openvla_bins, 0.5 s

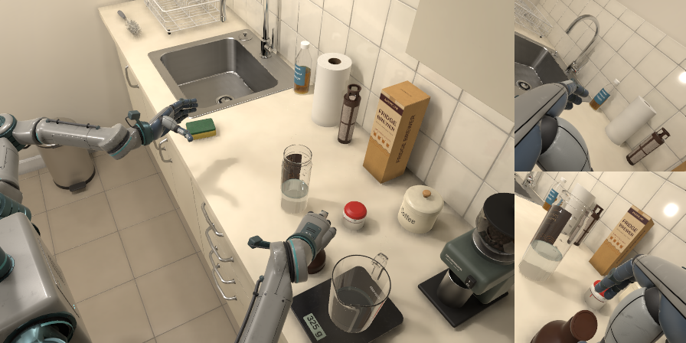R 124 154 960, 14 41 90, 50 -81 29, 63, tips 15 9 122, 24 86 123, 6 87 123, -9 31 79, -18 32 71. L -168 -144 1134, 99 9 11, 1 71 -70, 93, tips 15 34 107, 21 -127 102, 4 -128 106, -12 -128 103, -31 -122 80. Camera 916, 0 -70 -71

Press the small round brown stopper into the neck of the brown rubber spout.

125 133 128 141 137 105 172 128 129 128 128 128 128 128 128 128 128 128 128 128 128 128 128 128 128 128 128 128 255 128 128 128 128 128 128 128 128 128 128 128 128 128 128 128
